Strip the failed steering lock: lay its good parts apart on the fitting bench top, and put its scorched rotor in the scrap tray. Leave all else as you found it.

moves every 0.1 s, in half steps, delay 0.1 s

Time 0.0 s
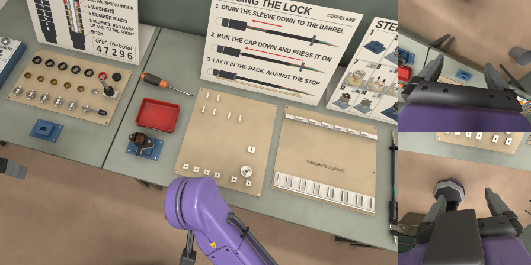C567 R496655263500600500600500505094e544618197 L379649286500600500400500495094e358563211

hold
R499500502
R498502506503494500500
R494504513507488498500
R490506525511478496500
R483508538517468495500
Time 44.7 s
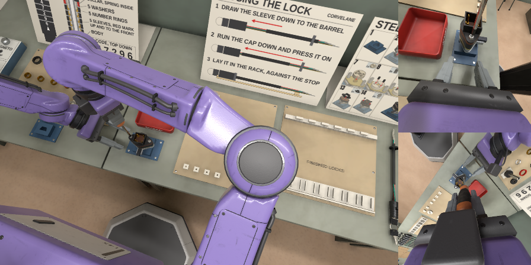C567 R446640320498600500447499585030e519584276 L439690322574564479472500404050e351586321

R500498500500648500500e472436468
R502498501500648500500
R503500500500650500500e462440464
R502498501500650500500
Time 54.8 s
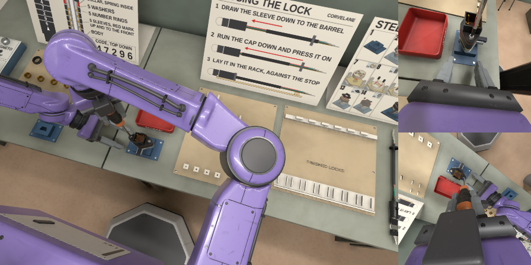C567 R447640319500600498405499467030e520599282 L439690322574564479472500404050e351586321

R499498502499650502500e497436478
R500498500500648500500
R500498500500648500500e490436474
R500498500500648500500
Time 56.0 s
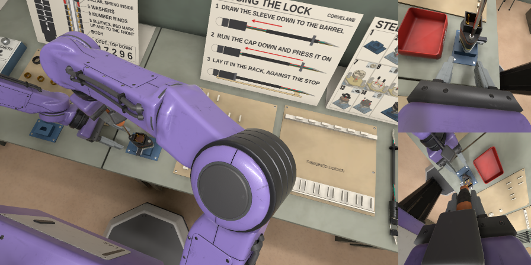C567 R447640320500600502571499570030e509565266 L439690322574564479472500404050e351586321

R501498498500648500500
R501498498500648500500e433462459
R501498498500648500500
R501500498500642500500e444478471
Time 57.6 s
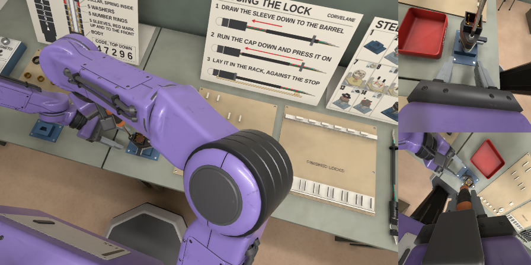C567 R446641320500600503571498571030e510566267 L439690322574564479472500404050e351586321

R501504498498348499500
R501504498500348500500e534572537
R501504498500348500500
R501504498500348500500e522574533
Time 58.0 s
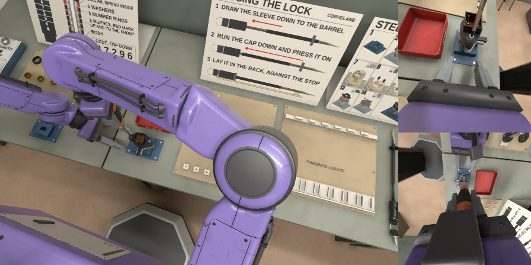C567 R446640320498600501489498599030e517577273 L439690322574564479472500404050e351586321

R501504498498348499500
R501504498498348499500e510574529
R501504498498348499500
R503504500500348500500e504574524
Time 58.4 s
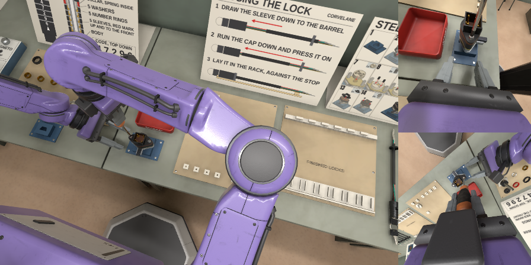C567 R446640319498600500416499554030e520589278 L439690322574564479472500404050e351586321

R503504500500348500500
R503504500500348500500e493576522
R502504501498348499500
R502504501498356499500
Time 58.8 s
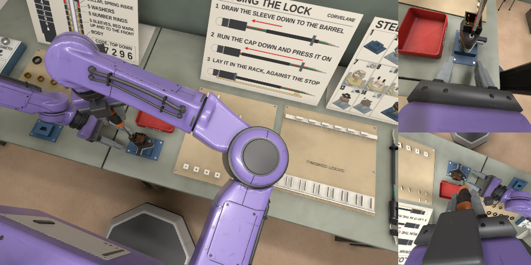C567 R447640319500600499406499467030e520600282 L439690322574564479472500404050e351586321

R502504501500396500500
R502504501
R502504501500480500500
hold
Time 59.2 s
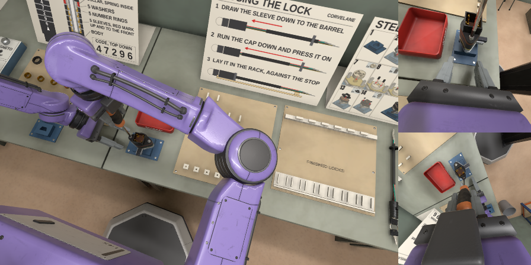C567 R447640319501600499445499416030e519608284 L439690322574564479472500404050e351586321

hold
R502498501
R502492501500508500500
R502492501500548500500e504476495
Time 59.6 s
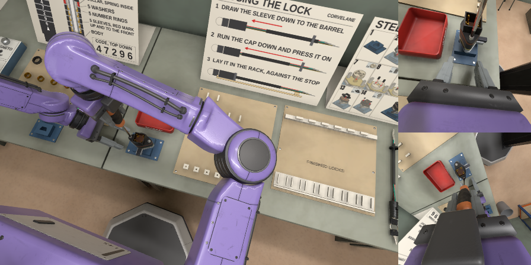C567 R447640319501600498447499415030e518608284 L439690322574564479472500404050e351586321

R500492500500596500500e512460489
R500496500500632500500e511446486
R500498500502646501500
R500498500502648501500e509434479
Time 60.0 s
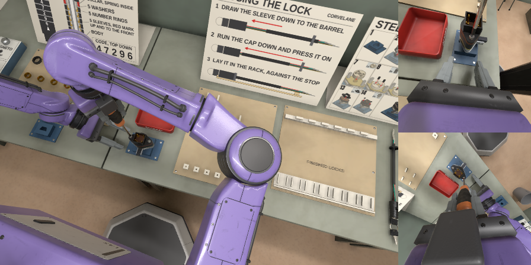C567 R447640319500600498415499447030e519602283 L439690322574564479472500404050e351586321

R500498500500650500500
R499498502500650500500e496432476
R499498502500650500500
R499498502500648500500e490438474
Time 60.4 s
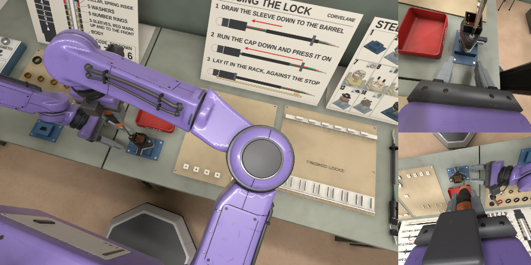C567 R447640320499600499410499544030e520587278 L439690322574564479472500404050e351586321

R500498500500648500500
R500500500500648500500e482438471
R502498501500650500500
R502498501500650500500e471436466
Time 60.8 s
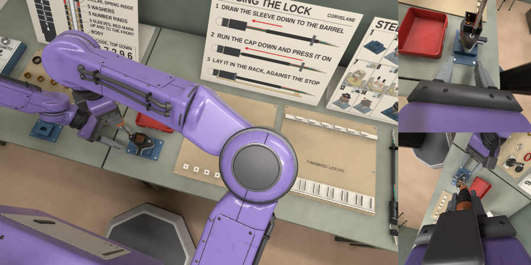C567 R446640320498600500467499594030e518579274 L439690322574564479472500404050e351586321

R502498501500650500500
R502500501500648500500e457440464
R502498501500648500500
R502498501502648501500e447448460
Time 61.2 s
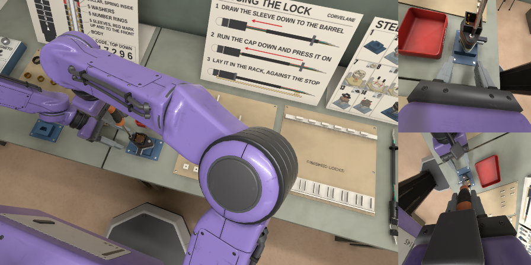C567 R447640320499600501554499584030e511568268 L439690322574564479472500404050e351586321

R503498500502650501500
R503498500500650500500e439456461
R501498498500650500500
R501498498500648500500e430468462
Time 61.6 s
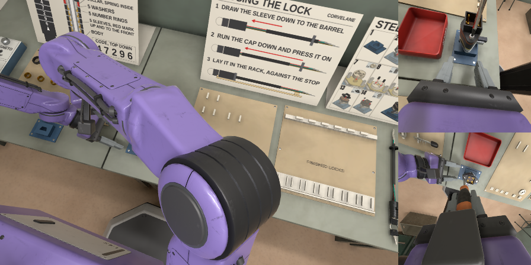C567 R447640320501600502599499511030e501559261 L439690322574564479472500404050e351586321

R501500498500640500500
R501506498500598500500e459488480
R500510500500544500500e493500502
R500512500500468500500e537516524
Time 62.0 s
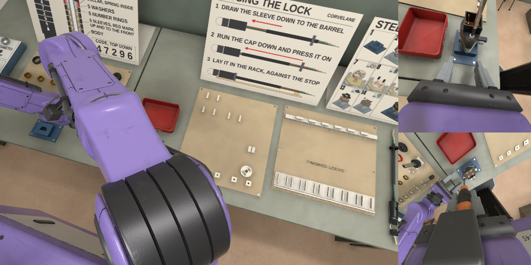C567 R447640320502600501576499435030e490554255 L439690322574564479472500404050e351586321

R502506501500406500500e561526536
R502506501500366500500
R502504501500352500500
R499504502500348500500
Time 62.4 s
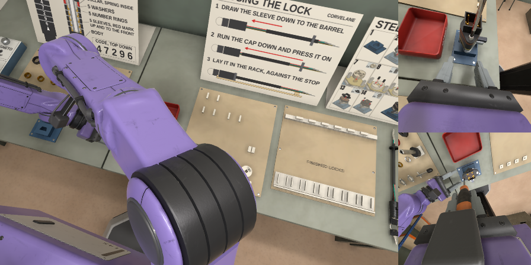C567 R447640320502600502594499467030e498557259 L439689322574564479472500404050e351586321

R499504502498348499500
R497504500498348499500
R500504500500348500500e554560541
R500504500500348500500
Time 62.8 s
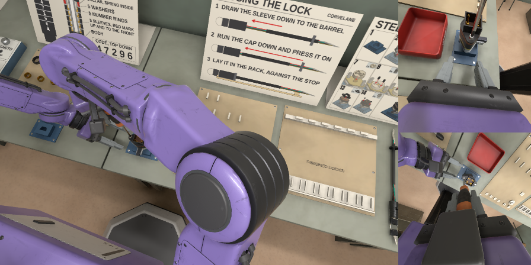C567 R447640320500600502585499553030e508564266 L439690322574564479472500404050e351586321

R501504498500348500500e549570541
R500504500500348500500
R498504499500348500500e534572537
R500504500498348499500
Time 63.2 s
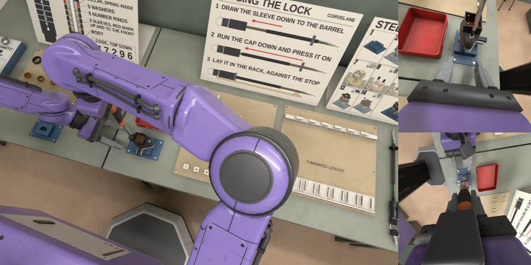C567 R446640320499600502512498599030e516575272 L439689322574564479472500404050e351586321

R501504498500348500500e521574532
R501504498500348500500
R501504498500348500500e512574527
R503504500500348500500
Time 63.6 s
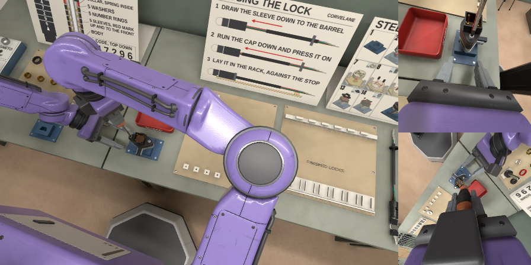C567 R446640320498600500430499571030e520586277 L439690322574564479472500404050e351586321

R503504500500348500500e500572526
R502504501500348500500
R502504501500348500500e494572521
R502504501500348500500
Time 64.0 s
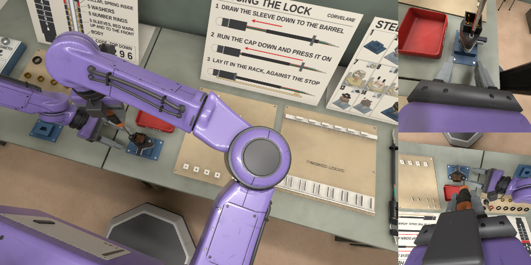C567 R447640319499600499401499489030e520598281 L439690322574564479472500404050e351586321

R502504501500356500500e486572517
R502504501500396500500
hold
R502504501500480500500
